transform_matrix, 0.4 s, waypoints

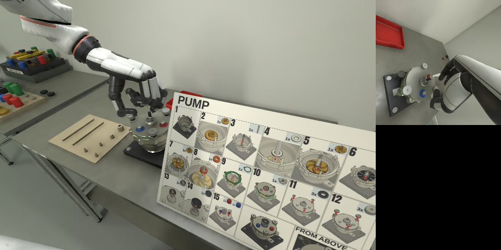R 509 -5 1034, -22 -15 -96, 39 -92 6, 19, tips 24 38 155, 24 95 157, 9 61 105, -14 57 94, -30 55 85. Camera 136 -216 1321, 76 17 -63, 18 -98 -5
matrix: 0.896 0.389 -0.217 0.509 0.363 -0.920 -0.150 -0.005 -0.258 0.056 -0.965 1.034; gripper: 0.019; thumb: 0.024 0.038 0.155; index: 0.024 0.095 0.157; middle: 0.009 0.061 0.105; ring: -0.014 0.057 0.094; little: -0.030 0.055 0.085

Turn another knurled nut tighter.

matrix: 0.770 0.605 -0.201 0.487 0.569 -0.795 -0.213 -0.022 -0.289 0.049 -0.956 1.021; middle: 0.009 0.062 0.105
